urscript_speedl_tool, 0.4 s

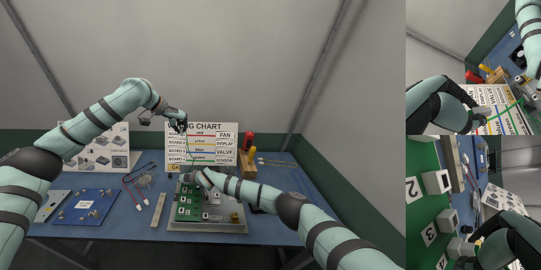R -90 583 444, -7 79 61, -99 -11 3, 13, tips 12 21 104, 13 57 105, 6 37 57. L -86 286 446, 3 98 21, -96 8 -27, 0, tips 13 -31 104, 13 -49 105, 5 -37 53. Base. Camera 643, 0 57 82, 100 0 0

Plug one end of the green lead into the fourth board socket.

speedl(in_tool([0.008, -0.002, -0.030, 0.00, 0.00, 0.00]), a=5) # right
rq_move(186) # right
set_thumb([0.001, -0.016, 0.000]) # right
set_index([0.000, 0.020, 0.001]) # right
set_middle([0.000, -0.004, 0.011]) # right
speedl(in_tool([0.000, 0.000, 0.000, 0.00, 0.00, 0.00]), a=5) # left
rq_move(255) # left
set_thumb([0.000, 0.000, 0.000]) # left
set_index([0.000, 0.000, 0.000]) # left
set_middle([0.000, 0.000, 0.000]) # left
set_base([0.000, 0.000, 0.000])
